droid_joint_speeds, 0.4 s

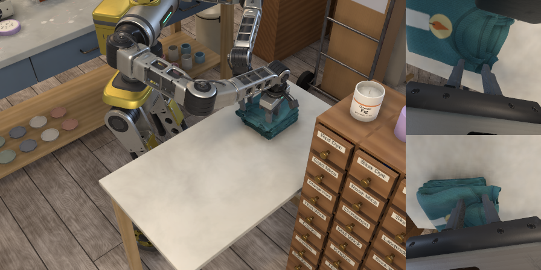R joints 81 23 -91 77 -91 77 77, 503 -66 99, -2 14 -99, -39 -91 -12, 33. L joints 89 6 -105 94 -99 80 -114, 402 -25 97, 12 8 -99, -40 -91 -12, 34. Torso joints 433. Base. Camera 641 -1245 1139, -23 68 -70, 96 29 -2

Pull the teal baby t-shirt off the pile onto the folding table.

[-0.07, 0.00, -0.03, -0.03, -0.05, -0.07, -0.02, 0.70, -0.07, -0.03, -0.06, -0.03, -0.07, -0.06, 0.03, 0.69, 0.000, 0.000, 0.000, 0.000]
